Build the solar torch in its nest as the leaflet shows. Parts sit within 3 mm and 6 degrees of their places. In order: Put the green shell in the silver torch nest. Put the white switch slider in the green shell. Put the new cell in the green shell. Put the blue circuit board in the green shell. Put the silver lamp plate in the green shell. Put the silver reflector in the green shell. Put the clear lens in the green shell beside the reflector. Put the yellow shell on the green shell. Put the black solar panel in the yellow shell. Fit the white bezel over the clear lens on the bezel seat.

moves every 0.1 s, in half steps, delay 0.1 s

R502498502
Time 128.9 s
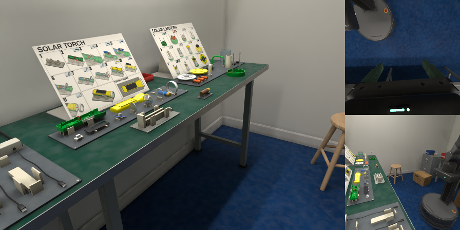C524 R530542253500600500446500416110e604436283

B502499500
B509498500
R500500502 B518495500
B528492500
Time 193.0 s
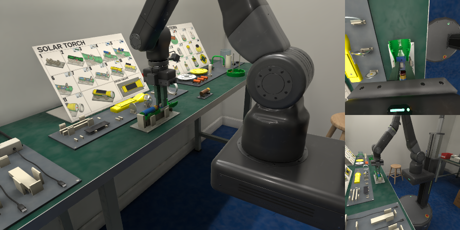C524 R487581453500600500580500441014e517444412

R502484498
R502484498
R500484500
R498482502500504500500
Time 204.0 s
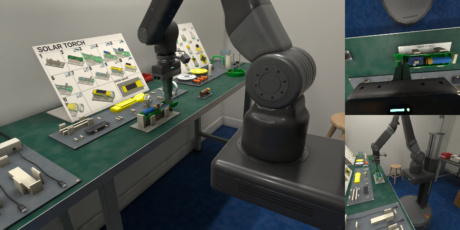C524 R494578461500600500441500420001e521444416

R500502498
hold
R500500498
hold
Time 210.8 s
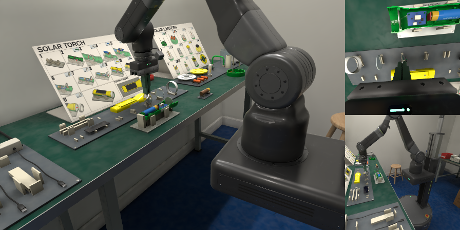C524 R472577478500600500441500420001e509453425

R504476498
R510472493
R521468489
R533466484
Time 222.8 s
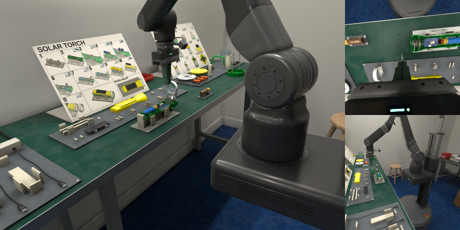C524 R494570477500600500441500420001e525443419

R520502459
R512502467
R506504472
R499504480
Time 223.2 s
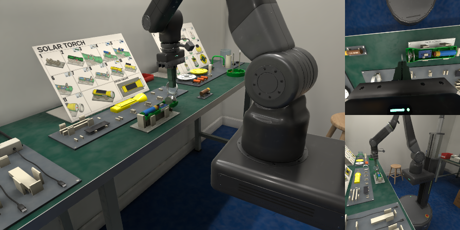C524 R498570469500600500441500420001e527441415

R495506486
R495506488
R497506490
R498504494
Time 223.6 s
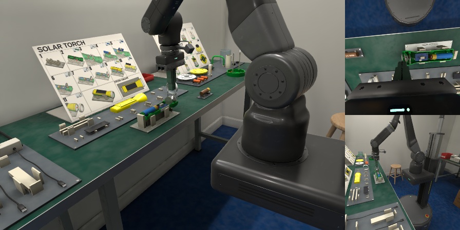C524 R497572466500600500441500419001e526441415

R498504496
hold
R500502498
hold
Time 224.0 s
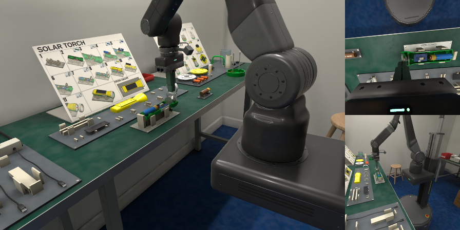C524 R497573465500600500441500420001e525442415

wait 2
R502500498
R502502496
R500504498
hold
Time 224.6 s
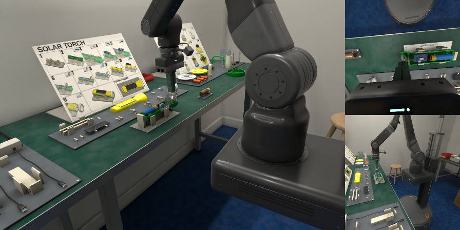C524 R497573465500600500441500420001e525442415

R500504500
R502504498
hold
R500502496
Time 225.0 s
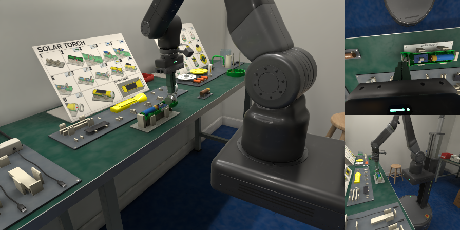C524 R497574465500600500441500420001e524442416

hold
hold
hold
R500500500
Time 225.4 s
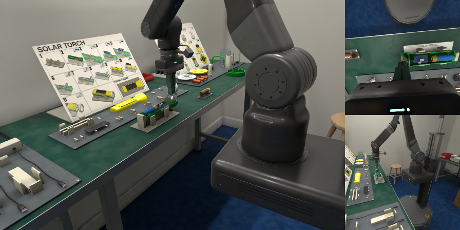C524 R497575465500600500441500420001e524442416

hold
R500502500
hold
R500502498
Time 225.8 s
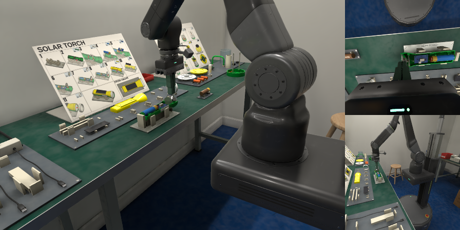C524 R497575465500600500441500419001e524443416

hold
R500500498
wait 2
R500500498500500500514
R500500498500500500513
hold
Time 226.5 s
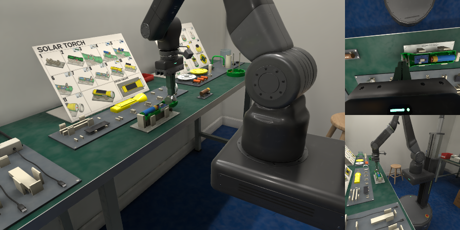C524 R496575465500600500441500420001e523443416

hold
R500498498
hold
hold
hold
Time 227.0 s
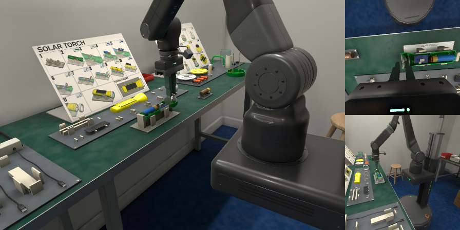C524 R496575465500600500441500419014e523443416

R500492500500500500540
R500486500500500500540
R502484498500500502540
R500486498500500500540
R494490500500494500528
